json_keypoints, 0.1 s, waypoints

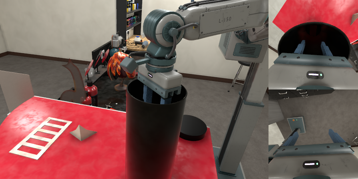R 353 -529 475, 0 0 -100, 0 -100 0, 110. L 435 834 295, 0 0 -100, 71 -71 0, 57. Camera 396 1238 566, 21 -86 -46, -97 -25 3
{"right": {"points": [352.7, -528.5, 594.7, 352.5, -463.5, 474.7, 352.5, -593.5, 474.7]}, "left": {"points": [435.4, 834.6, 415.0, 462.7, 807.2, 295.1, 408.2, 861.4, 295.0]}}

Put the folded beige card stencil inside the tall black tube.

{"right": {"points": [352.4, -529.0, 594.6, 352.4, -464.0, 474.6, 352.4, -594.0, 474.6]}, "left": {"points": [435.1, 834.6, 444.9, 462.8, 807.3, 325.0, 408.4, 861.6, 324.7]}}
